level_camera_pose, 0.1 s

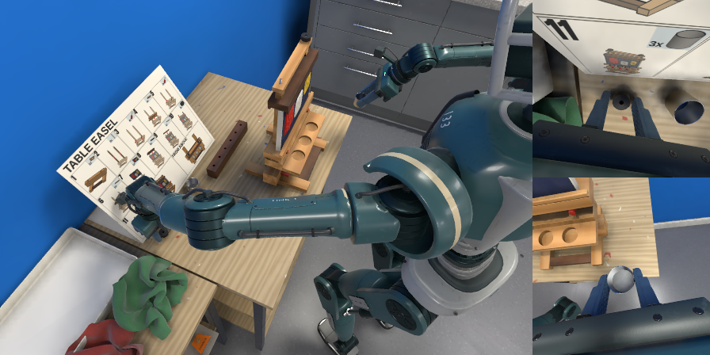R 309 750 827, -55 82 15, 26 0 97, 37. L -278 905 442, 0 100 0, 55 0 84, 34. Base. Camera 921, 1 82 57, 100 -1 0
R577687457445582515526500597037 L431726361500600500555500584034 B500500500

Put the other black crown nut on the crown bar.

R577687457445582515526500597031 L431727361500600500555500584034
